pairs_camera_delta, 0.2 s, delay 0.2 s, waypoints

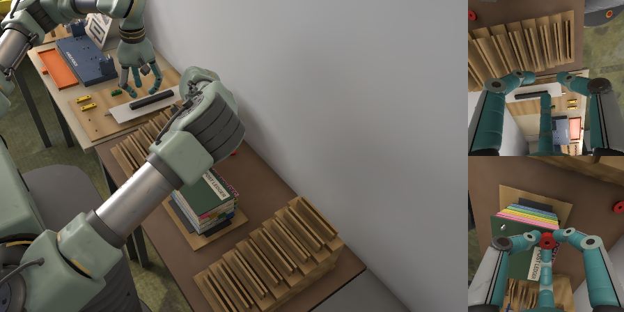R -92 11 1023, -7 70 71, 95 -18 27, 20, tips 0 -16 146, 17 10 146, -15 10 146. L -247 -180 1022, -5 68 73, -58 58 -58, 36, tips 0 26 146, 23 -13 146, -22 -13 147. Base. Camera 870, 5 -68 -73

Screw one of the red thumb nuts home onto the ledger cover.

R: position x=-1 y=+1 z=+3 rotation rx=-3.1 ry=+37.9 rz=+40.6 grip=-14 thumb thumb_x=+1 thumb_y=+13 thumb_z=-6 index index_x=-16 index_y=-10 index_z=-9 middle middle_x=+14 middle_y=-10 middle_z=-7 | L: position x=+0 y=+0 z=+1 thumb thumb_x=+0 thumb_y=+0 thumb_z=+0 index index_x=+0 index_y=+0 index_z=+0 middle middle_x=+0 middle_y=+0 middle_z=+0 | base forward=+0 left=+0 turn_left=+0.0
